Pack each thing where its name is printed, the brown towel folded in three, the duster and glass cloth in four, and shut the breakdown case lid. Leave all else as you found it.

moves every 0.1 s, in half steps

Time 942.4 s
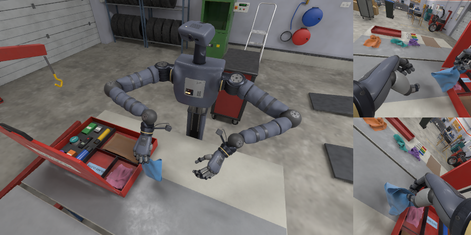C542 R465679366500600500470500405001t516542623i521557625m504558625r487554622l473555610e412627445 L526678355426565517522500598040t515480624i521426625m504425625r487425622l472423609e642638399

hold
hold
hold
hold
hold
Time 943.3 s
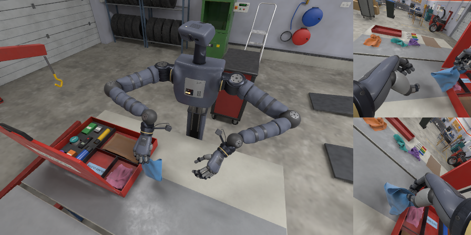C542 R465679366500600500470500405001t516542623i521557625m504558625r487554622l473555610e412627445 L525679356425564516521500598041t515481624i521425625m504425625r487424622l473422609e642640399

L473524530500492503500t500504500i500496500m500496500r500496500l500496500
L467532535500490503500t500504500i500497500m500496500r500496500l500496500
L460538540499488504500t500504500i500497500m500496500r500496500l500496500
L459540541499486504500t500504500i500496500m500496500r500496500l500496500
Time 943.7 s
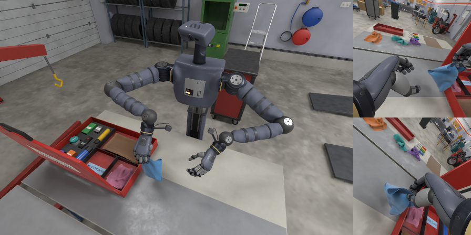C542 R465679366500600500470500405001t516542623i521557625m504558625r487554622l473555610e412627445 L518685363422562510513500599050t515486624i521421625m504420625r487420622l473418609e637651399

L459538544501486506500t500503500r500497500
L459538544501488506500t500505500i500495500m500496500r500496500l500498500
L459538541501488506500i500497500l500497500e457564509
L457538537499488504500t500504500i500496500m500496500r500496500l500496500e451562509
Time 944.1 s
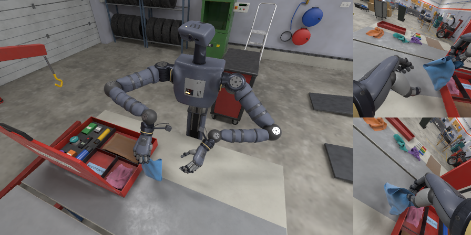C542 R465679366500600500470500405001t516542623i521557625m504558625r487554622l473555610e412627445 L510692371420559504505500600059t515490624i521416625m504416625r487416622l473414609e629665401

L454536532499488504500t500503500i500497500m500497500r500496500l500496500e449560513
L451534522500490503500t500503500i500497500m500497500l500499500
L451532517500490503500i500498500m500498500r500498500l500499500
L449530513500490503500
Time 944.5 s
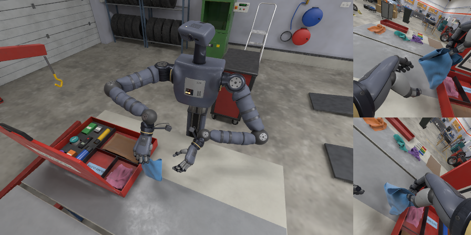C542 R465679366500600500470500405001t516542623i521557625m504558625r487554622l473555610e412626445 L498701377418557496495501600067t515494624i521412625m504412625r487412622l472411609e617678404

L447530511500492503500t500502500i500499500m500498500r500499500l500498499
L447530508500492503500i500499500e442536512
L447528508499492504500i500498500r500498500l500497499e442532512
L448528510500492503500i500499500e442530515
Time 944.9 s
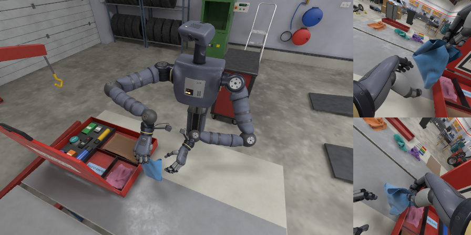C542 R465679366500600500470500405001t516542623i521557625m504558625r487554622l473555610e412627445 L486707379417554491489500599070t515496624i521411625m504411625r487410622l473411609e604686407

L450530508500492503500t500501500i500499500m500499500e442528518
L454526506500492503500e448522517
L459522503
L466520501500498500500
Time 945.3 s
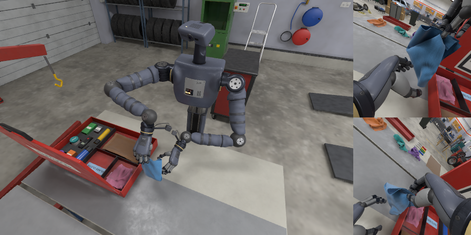C542 R465679366500600500470500405001t516542623i521557625m504558625r487554622l473555610e412626445 L476713380416553487484500599071t515496624i521410625m504410625r487409622l472408608e593691410

L471518497500498500500
L474516497
L475516496
L477514497
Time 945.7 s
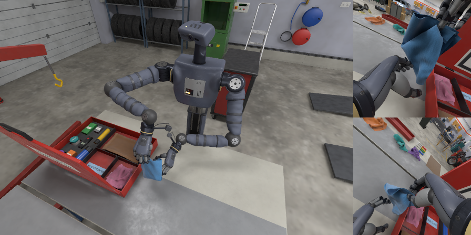C542 R465679366500600500470500405001t516542623i521557625m504558625r487554622l473555610e412627445 L470717380416553486484500599071t515496624i521410625m504410625r487409622l472408608e586693412

L481510498
L488506498
L493504499
hold
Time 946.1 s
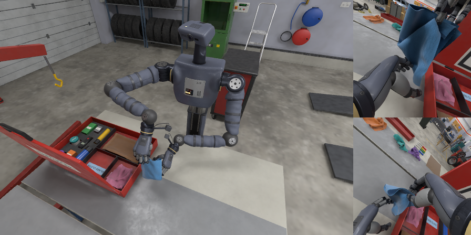C542 R465679366500600500470500405001t516542623i521557625m504558625r487554622l473555610e412627445 L467719379416553486484500599071t515496624i521410625m504410625r487409622l472408608e583693413

hold
hold
hold
hold
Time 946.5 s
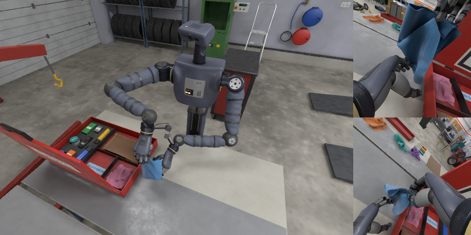C542 R465679366500600500470500405001t516542623i521557625m504558625r487554622l473555610e412627445 L467719379416553486484500599071t515496624i521410625m504410625r487409622l472408608e583693413

hold
hold
hold
hold
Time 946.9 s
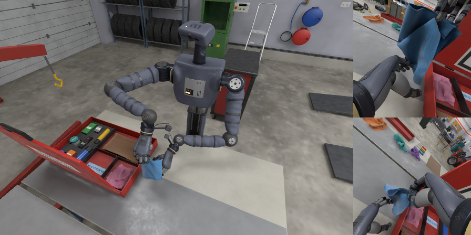C542 R465679366500600500470500405001t516542623i521557625m504558625r487554622l473555610e412627445 L467719379416553486484500599071t515496624i521410625m504410625r487409622l472408608e583693413

hold
L496502499
L491506498t500499500r500503500l500503501e491498495
L485508496t500494500i500503500m500502500r500506500l500505501e485498496
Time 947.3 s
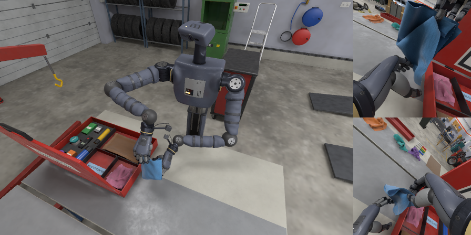C542 R465679366500600500470500405001t516542623i521557625m504558625r487554622l473555610e412627445 L466720379416553486484500599071t515496624i521410625m504410625r487411622l473410609e582693413

L481510495t500498500m500503500r500502500l500502501e482500501
L478512495t500494500i500503500r500504500l500503500e477500502
L480512496t500499500i500502500m500503500r500501500l500501500e479498504
L481512498t500494500i500503500r500504500l500504500e480498502
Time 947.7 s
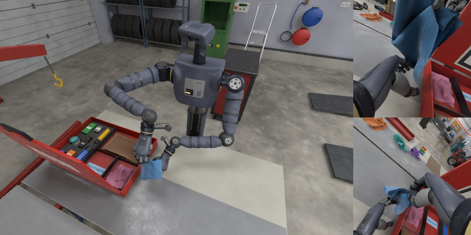C542 R465679366500600500470500405001t516542623i521557625m504558625r487554622l473555610e412627445 L461722378416553486484500599062t515491624i521414625m504413625r487415622l473413609e577693413

L484510497t500498500i500503500m500503500r500503500
L490506497t500496500i500505500m500505500r500504500l500503500
L494502498m500505500
Lt500496500i500502500m500501500r500504500l500503500
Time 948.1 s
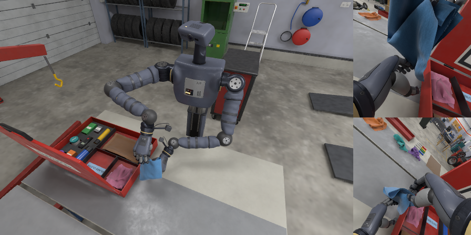C542 R465679366500600500470500405001t516542623i521557625m504558625r487554622l473555610e412627445 L459724377416553486484500599053t515487624i521419625m504418625r487419622l473417609e575693413

Lt501488499i500505500m500502500r500504500l500504500
Lt500498500i500502500m500501500r500505500l500505500
Lt500492499i500506500m500505500r500505500l500505500
Lt499501500m500505500r500502500l500502500
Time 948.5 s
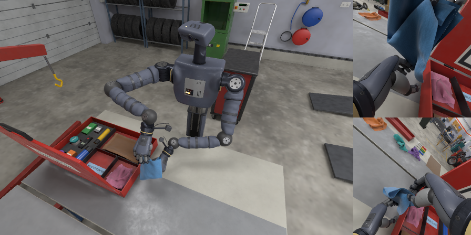C542 R465679366500600500470500405001t516542623i521557625m504558625r487554622l473555610e412627445 L459724377416553486484500599042t515479624i521423625m504421625r487425622l473423609e575693413

Lm500505500r500501500
Lt500498500i500502500m500501500r500503500l500503500
Lt501490498i500505499m500502499r500504500l500504500
Lt500496500i500505500m500505500r500505500l500504500
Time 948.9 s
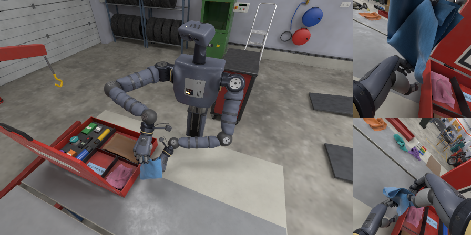C542 R465679366500600500470500405001t516542623i521557625m504558625r487554622l473555610e412627445 L459724377416553486484500599032t516474623i521428625m504425625r487428622l472426609e575693413

Lt500498501i500504500l500503500
hold
Lt500499500i500502500r500504500l500505500
Lt500490498i500506499m500503499r500505500l500505500
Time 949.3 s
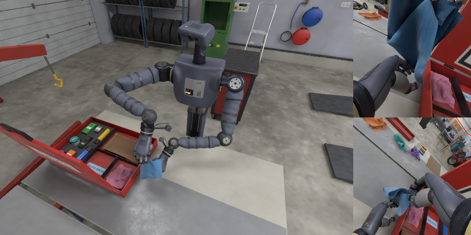C542 R465679366500600500470500405001t516542623i521557625m504558625r487554622l473555610e412627445 L459724377416553486484500599029t515475624i521431625m504429625r487431622l472429609e575693413

Lt500496500i500505500m500505500r500505500l500505500
Lt500497500i500504500
Lm500504501
Lt500501500i501500500m500499500r500503500l500503500
Lt500493498i500504499m500502499r500504500l500504500
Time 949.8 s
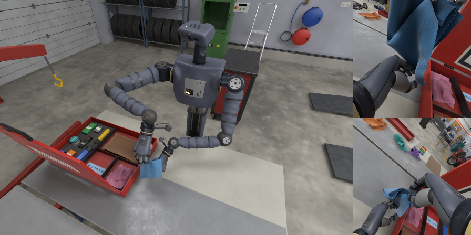C542 R465679366500600500470500405001t516542623i521557625m504558625r487554622l473555610e412627445 L459724377416553486484500599019t515470624i521437625m504435625r487437622l472435609e575693413

Lt500500501i500501501m500503500r500500499l501500500
Lt500495499i499502500m500503500r500502500l500502500
Lt501489497i500506498m500504499r500503500l500503500
Lt500502501i500499500m500501500r500498500l500498500
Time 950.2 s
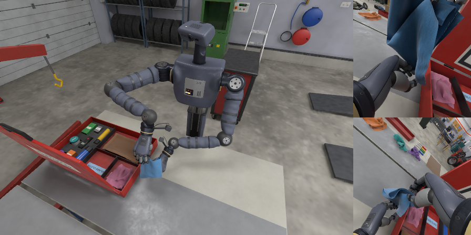C542 R465679366500600500470500405001t516542623i521557625m504558625r487554622l473555610e412627445 L459724377416553486484500599009t516463623i521440625m504438625r487440622l472438609e575693413

Lt499502502i500502501m500503501r500503500l500502500
Lt499502502i500501501m500503501r500502500
Lt500500501i500502500m500502500r500504500l500504500
Lt501491498i500504499m500503499r500505500l500505500
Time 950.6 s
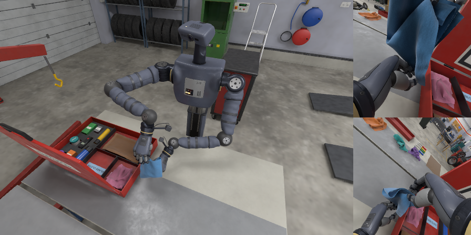C542 R465679366500600500470500405001t516542623i521557625m504558625r487554622l473555610e412627445 L459724377416553486484500599008t515465624i521442625m504441626r487442622l472440609e575693413

Lt500496500i500503500m500504500r500503500
Lt500495500i500504500m500505500r500505500l500506500
Li500504500m500505500r500505500l500506500
Lt500495500i500505500m500505500r500505500l501506500
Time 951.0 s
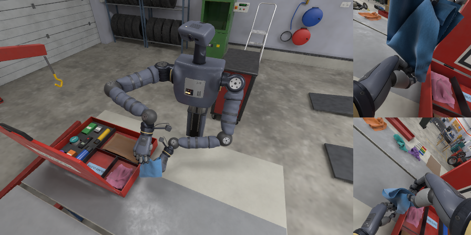C542 R465679366500600500470500405001t516542623i521557625m504558625r487554622l473555610e412627445 L459724377416553486484500599000t515460625i521445626m504446625r487448622l472447610e575693413

Lt500494500i500506500m500505500r500505500
Li500507499m500505500l501503499
Li500504499m500501500
Lt502486495i499510496m500505498
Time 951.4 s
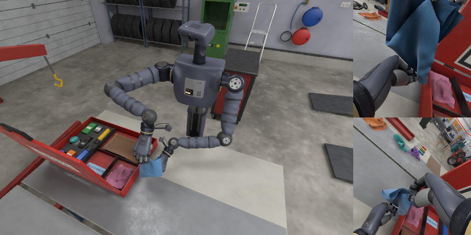C542 R465679366500600500470500405001t516542623i521557625m504558625r487554622l473555610e412627445 L459724377416553486484500599000t514458626i521449626m504450626r487453622l473451609e575693413

Lt502478492i498512495m500507497
Lt503473489i498514494m501508496
Lm501508496
hold
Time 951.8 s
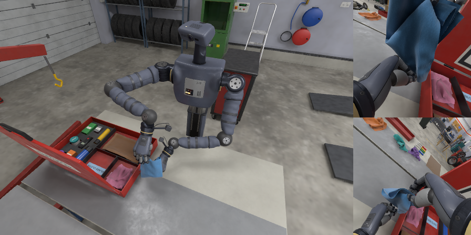C542 R465679366500600500470500405001t516542623i521557625m504558625r487554622l473555610e412627445 L459724377416553486484500599000t512457625i519451625m504451626r487453622l473452609e575693413

Li500513495
hold
hold
hold
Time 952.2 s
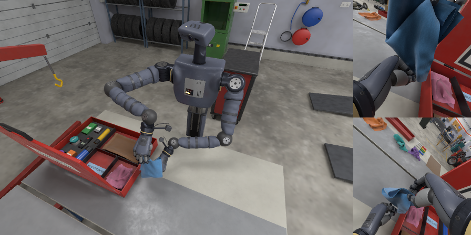C542 R465679366500600500470500405001t516542623i521557625m504558625r487554622l473555610e412627445 L459724377416553486484500599000t511457625i518450625m503451626r487453622l473452609e575693413

hold
hold
hold
hold
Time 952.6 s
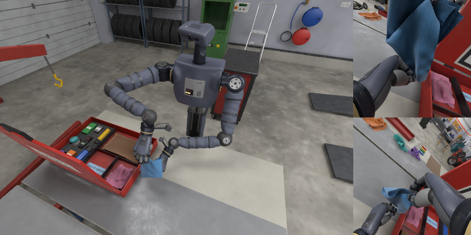C542 R465679366500600500470500405001t516542623i521557625m504558625r487554622l473555610e412627445 L459724377416553486484500599000t511457625i517450625m503451626r487453622l473452609e575693413

hold
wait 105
L506496502497502500500
R502500501 L515492504494504498500t506477492i502512495m502506497
R503500500 L529486508492508494500t506476491i502513495m502507497
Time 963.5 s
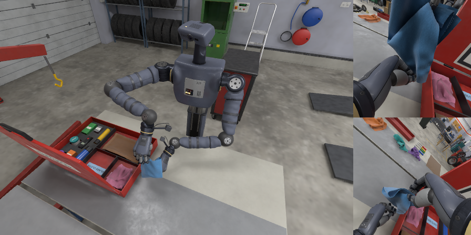C542 R465679366500600500470500405001t516542623i521557625m504558625r487554622l473555610e412627445 L461723378417553486485502599000t512456625i518450625m503451626r487453622l473452609e577693413

L540478511491514492500t505476490
R504500498 L550472512488516490500t504483494i501510496m500504497r500498500l499497501
R506500499 L556470514486518489500t503493497i501505498m500501498r500497500l499496501e565478470
R507502498 L554474513483520489500t502506499i500499499m500494499r500492500l499490501e566472469
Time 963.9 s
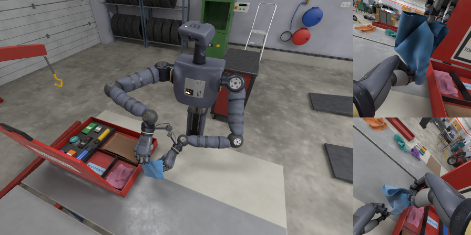C542 R466679366500600500470500405001t516542623i521557625m504558625r487554622l473555610e413627444 L473717381420559491499513599000t513457625i521451625m504450626r487451622l472448610e589690408

R508504496 L549478509483520489500t502501499i500498500m500498499r500497500l500497500e561470472
R511508493 L545488505484520487500t502505499i500491501m500493500r500493500l500494500
R512512492 L538496500483520486500i500495500l501496499
R516514490 L531502497482520488500i500492500
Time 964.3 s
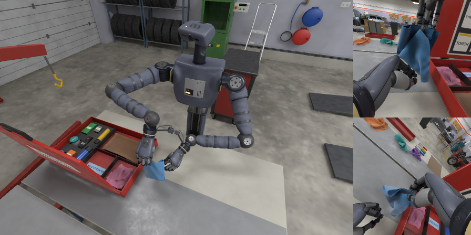C542 R468681364500600500470500405001t516542623i521557625m504558625r487554622l473555610e414628442 L482715382425566494515525596002t514463624i520448626m504443625r487443622l472441609e601683403

R520516488 L528506494482522488500i500494499
R520518488 L527508496483522486500i501495500
R520518488 L527508496483520486500
R519516489 L527510496483520486500
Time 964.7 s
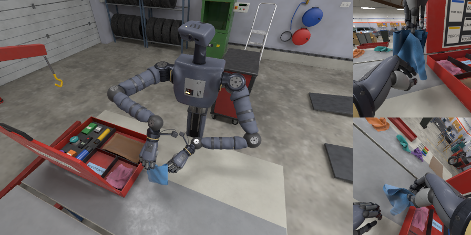C542 R472684362500600500470500405001t516542623i521557625m504558625r487554622l473555610e418630438 L487717381430572497531534589006t515463624i521442625m504442625r487442622l473440609e608678399

R519516489 L528508494482520488500e525466482
R520518488 L528508494482522488500e525466482
R522518489 L525508494484522487500
R520516488 L527508496483520486500
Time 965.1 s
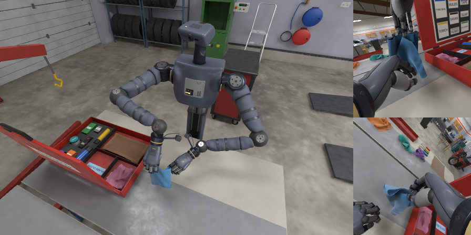C542 R476688359500600500470500405001t516542623i521557625m504558625r487554622l473555610e421632435 L493719380437578497548542577006t515463624i521442625m504442625r487442622l473440609e613671396

R520516488 L527508496483520486500
R517518488 L521510496483520486500
R513520487 L515508494484520487500
R507520482 L507510495484520487500
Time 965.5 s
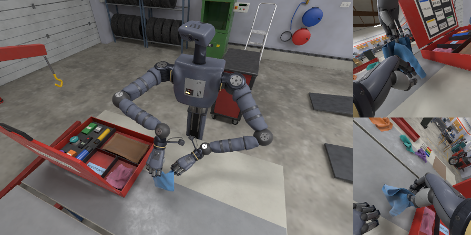C542 R480693356499600500470500405001t516542623i521557625m504558625r487554622l473555610e425635432 L499721379445584495565546561006t515463624i521442625m504442625r487442622l473440609e616666393

R505522481 L497510495486518489500
R499524482 L488510496486516492500
R495524481 L484510495486516492500
R495524478 L481510495486516489500
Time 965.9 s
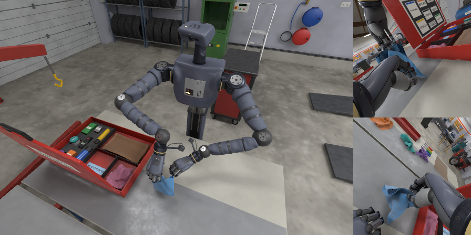C542 R480697352500600500470500405001t516542623i521557625m504558625r487554622l473555610e428638430 L497724378450586493574546549006t515463624i521442625m504442625r487442622l473440609e613663390

R495524478e511504493 L481510495486514489500
R496526479 L481510498488514490500
R496522479 L483510496488516490500
R497522482 L484508497489514491500
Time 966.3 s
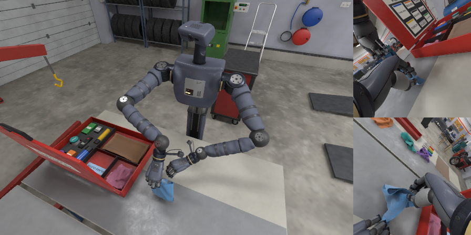C542 R479703347500600500470500405001t516542623i521557625m504558625r487554622l473555610e431640428 L492726376457590489583544534006t515463624i521442625m504442625r487442622l473440609e606659386

R495518483 L487508497491512492500
R499512489 L490506500492508494500
R499508494 L494502498495504496500
R500504497 L497500500498502499500
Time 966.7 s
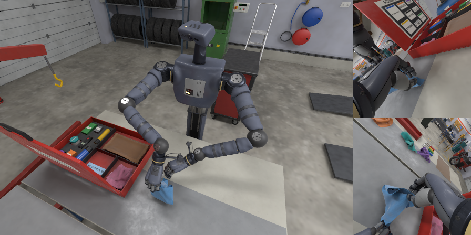C542 R479706345500600500470500405001t516542623i521557625m504558625r487554622l473555610e433641427 L490727376460591487586542527006t515463624i521442625m504442625r487442622l473440609e602657384

hold
hold
hold
hold
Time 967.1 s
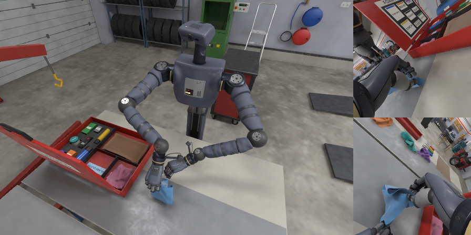C542 R479706344500600500470500405001t516542623i521557625m504558625r487554622l473555610e433641427 L490727376460591487586542527006t515463624i521442625m504442625r487442622l473440609e602657384

hold
hold
hold
hold
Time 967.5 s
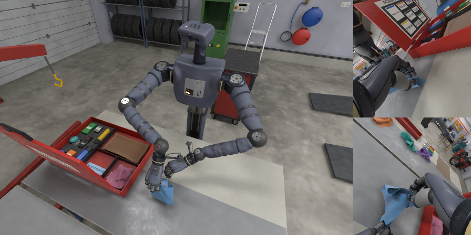C542 R479706344500600500470500405001t516542623i521557625m504558625r487554622l473555610e433641427 L490727376460591487586542527006t515463624i521442625m504442625r487442622l473440609e602657384

hold
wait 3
L495504496502502494500e480478486
L490508490504502488500t501496499i499502499m500501499r500501500l500501500
L484512482506500479500t500499500i500502500m500502500
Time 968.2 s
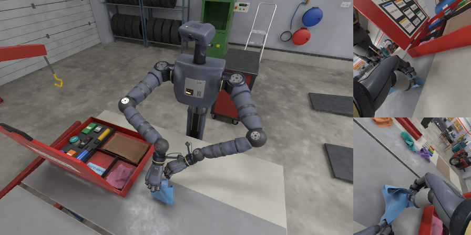C542 R479706344499600500470500405001t516542623i521557625m504558625r487554622l473555610e433641427 L490728375463592489588538527005t515463624i521443625m504443625r487442622l473440609e598653381

L481516479507500472500t501495499i500502500m500501500r500502500l500502500
L480516476507500472500t500501501i500501501m500501501
L482516478508500478500t500496499i500502500m500501500
L487518482503500487500t500502501i499500500m501500500r500501500l500501500
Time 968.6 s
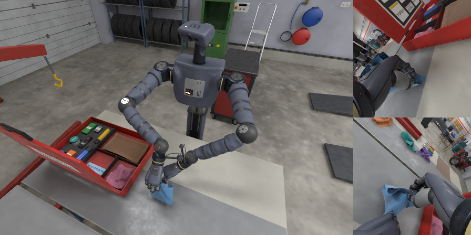C542 R478706344500600500470500405001t516542623i521557625m504558625r487554622l473555610e433641427 L487732371479598494593522529001t515461624i521445625m504444625r487444622l473442609e580639377

L491518485i500499500m500501500r501500500l500500501
L495520491501500498500i500499500
L493520489r500499500
L493516492
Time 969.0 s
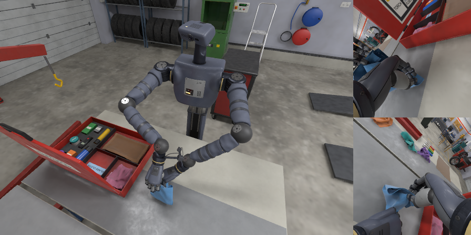C542 R479706344500600500470500405001t516542623i521557625m504558625r487554622l473555610e433641427 L485737367483598495594517529002t515462624i521444625m504445625r488444622l473442610e576641377

L494512495l500500499
L497506497
hold
hold
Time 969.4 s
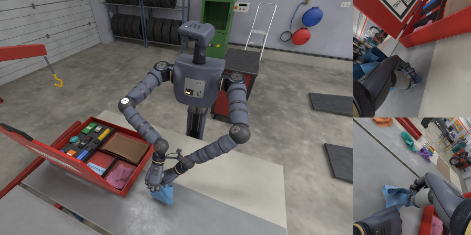C542 R479706344500600500470500405001t516542623i521557625m504558625r487554622l473555610e433641427 L484738367483598495594517529002t515462624i521444625m504445625r487444622l473442609e575643378

hold
hold
L500500500
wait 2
L500504500
L500506500498498499500
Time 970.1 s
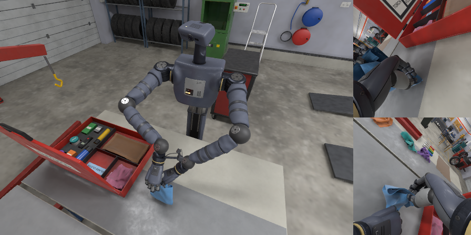C542 R479706344500600500470500405001t516542623i521557625m504558625r487554622l473555610e433641427 L484739367483598495594517529002t515462624i521444625m504445625r487444622l473442609e575643378

L500508500
L500508500
L501506498
L500504500
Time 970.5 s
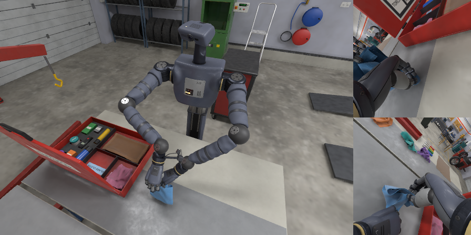C542 R479706344500600500470500405001t516542623i521557625m504558625r487554622l473555610e433641427 L484740366484599494594517530002t515462624i521444625m504445625r487444622l473442609e574644378

L500504500
L502504501
L502504501
L500504500r500501500
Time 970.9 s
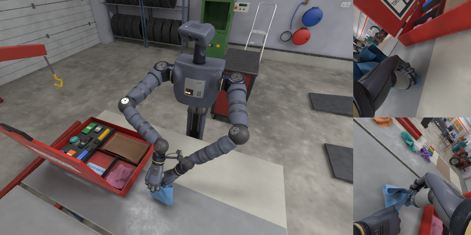C542 R479706344500600500470500405001t516541623i521557625m504558625r487554622l473555610e433641427 L484741366484599494594517530002t515462624i521444625m504445625r487444622l473442609e574645378

L500504500
L500506500
L500508500t499500500
L500500500
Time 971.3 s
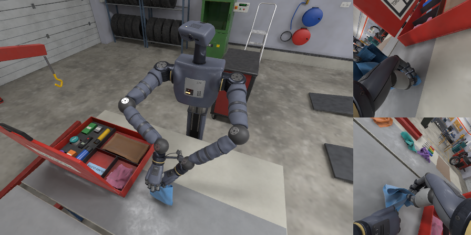C542 R479706345500600500470500405001t516541623i521557625m504558625r487554622l473555610e433641427 L484741366484598494594517530001t515461624i521444625m504445625r487444622l473442609e574645379

Lt500502500
hold
Lt500501500
hold
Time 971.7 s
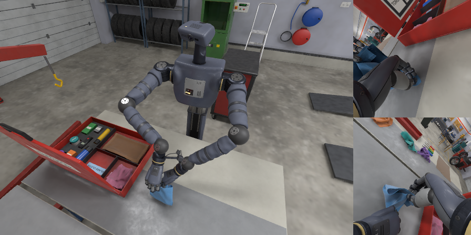C542 R479706344500600500470500405001t516541623i521557625m504558625r487554622l473555610e433641427 L484741366484599494594517530002t515462624i521444625m504445625r487445622l473442609e574645378

Lr500499500
Lt500501501
hold
L500504500
L500506500
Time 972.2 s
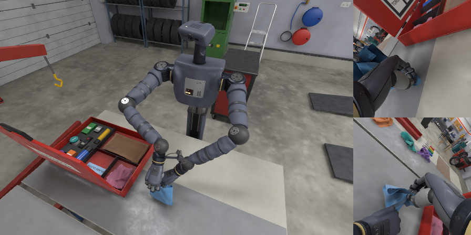C542 R479706345500600500470500405001t516541623i521557625m504558625r487554622l473555610e433641427 L484741366484598494594517530001t515461624i521444625m504445625r487444622l473442609e574645378

L499508502
L499510502
L500510500
hold
L500512500t501503501
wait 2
Rt501511496 Lt501504501
Rt501508497i499494498m501497498 Lr500501500
Rt500506498i499495499m501498499 Lt501505501
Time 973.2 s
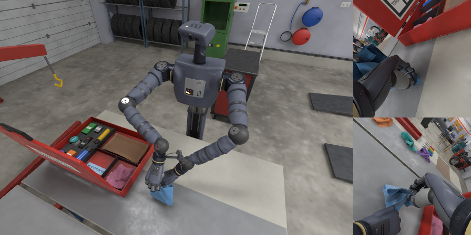C542 R479706345499600500470500405001t516541623i521557625m504558625r487554622l473555610e433641427 L484741366484598494594517530000t515460624i521444625m504445625r487444622l473442609e574646379

Rt500505498i499496499
Rt500504499 Lt502505501
Rt500504499i500497499
R498498496t500503499 Lt502505501
